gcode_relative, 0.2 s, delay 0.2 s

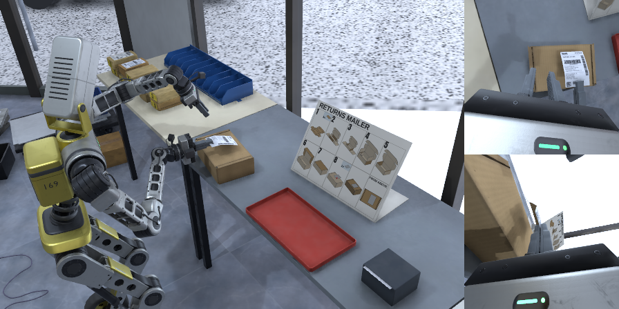R 529 54 935, 100 -1 0, 0 0 100, 0. L 565 170 1007, 49 -15 -86, -28 -96 0, 24. Base. Camera 38 -1446 1948, 30 77 -57, 91 -41 -7

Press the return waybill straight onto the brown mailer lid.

T1 G91 G1 X5.3 Y-0.9 Z-9.9 A0.0 B0.0 C0.0 S0.2
T2 G91 G1 X16.6 Y-17.2 Z-7.0 A0.6 B2.5 C2.6 S28.1
